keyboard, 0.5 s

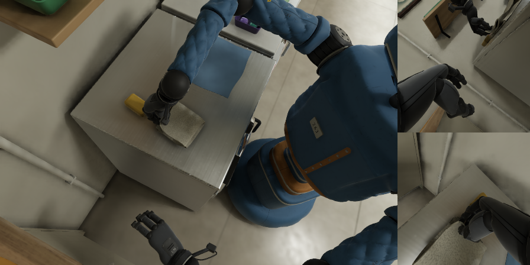R -52 726 347, 29 95 -12, -88 32 36, 1, tips 17 40 122, 24 57 124, 6 57 124, -13 53 121. L -77 784 24, -59 75 28, 46 60 -65, 52, tips 17 -12 124, 27 -81 124, 6 -81 124, -16 -81 121. Camera 1618, 9 92 39, 100 -9 0

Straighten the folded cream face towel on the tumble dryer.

R> f3 w1 e1 x1 L> x1
